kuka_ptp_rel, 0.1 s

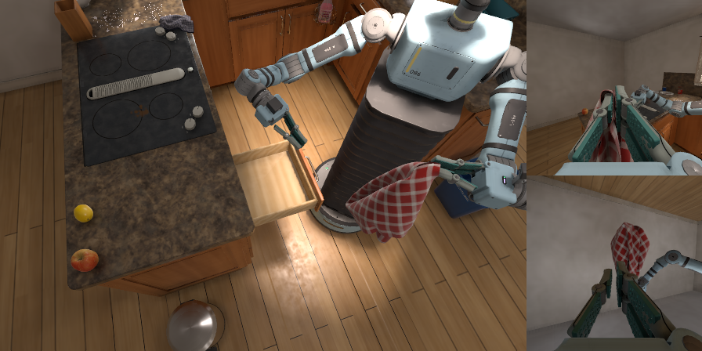R joints 38 47 80 113 -86 -57, 479 -272 1275, 37 89 -26, -93 38 0, 6. L joints 59 8 83 94 -80 142, 512 38 1440, 18 -98 11, -98 -18 0, 3. Torso joints 503. Camera 923 -159 1970, -39 -20 -90, -45 89 0

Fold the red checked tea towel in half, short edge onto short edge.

R: GRIP(8.2)
L: GRIP(0.0)
